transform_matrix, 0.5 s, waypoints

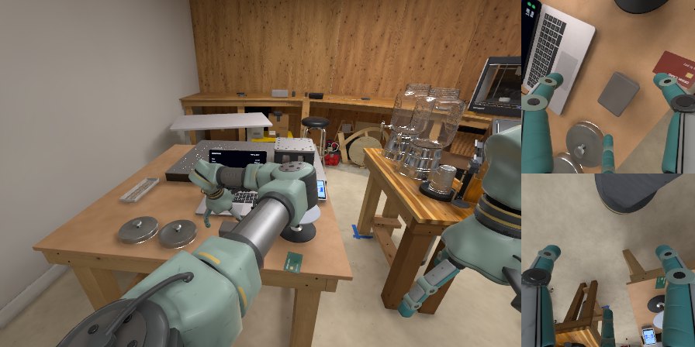R 447 68 296, 0 0 -100, 0 100 0, 142, tips 0 -82 147, 71 41 147, -71 41 147. L 383 673 122, 36 23 -90, 27 -95 -13, 140, tips 0 79 146, 68 -39 147, -68 -39 146. Camera 82 76 622, 54 71 -45, 80 -60 0
right matrix: -1.000 0.000 -0.003 0.447 0.000 1.000 -0.002 0.068 0.003 -0.002 -1.000 0.296; gripper: 0.142; thumb: 0.000 -0.082 0.147; index: 0.071 0.041 0.147; middle: -0.071 0.041 0.147
left matrix: 0.892 0.271 0.362 0.383 0.197 -0.953 0.229 0.673 0.407 -0.133 -0.904 0.122; gripper: 0.140; thumb: 0.000 0.079 0.146; index: 0.068 -0.039 0.147; middle: -0.068 -0.039 0.146

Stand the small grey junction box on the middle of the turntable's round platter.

right matrix: -1.000 0.000 -0.002 0.447 0.000 1.000 -0.001 0.068 0.002 -0.001 -1.000 0.296
left matrix: 0.890 0.279 0.360 0.382 0.204 -0.951 0.231 0.671 0.407 -0.132 -0.904 0.114; gripper: 0.128; thumb: 0.000 0.068 0.146; index: 0.061 -0.035 0.147; middle: -0.060 -0.035 0.146
